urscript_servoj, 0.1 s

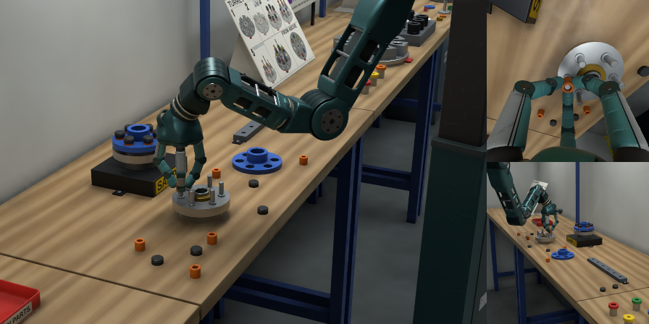R joints -60 24 97 -28 -91 -141, 356 372 74, 0 0 -100, -98 -21 0, 14, tips 0 -16 152, 14 8 152, -12 7 151. Torso joints 725. Base. Camera -645 1513 760, 55 -74 -39, -80 -60 1
servoj([-1.0433, 0.4127, 1.6941, -0.4928, -1.5870, -2.4532])
rq_move(231)
set_thumb([0.000, -0.016, 0.152])
set_index([0.014, 0.008, 0.152])
set_middle([-0.012, 0.007, 0.151])
set_torso([0.725])
set_base([0.000, 0.000, 0.0000])

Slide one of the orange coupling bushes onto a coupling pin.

servoj([-1.0430, 0.4010, 1.6766, -0.4926, -1.5604, -2.4389])
rq_move(254)
set_thumb([0.000, -0.010, 0.149])
set_index([0.006, 0.004, 0.148])
set_middle([-0.005, 0.002, 0.147])
set_base([0.000, 0.000, 0.0003])
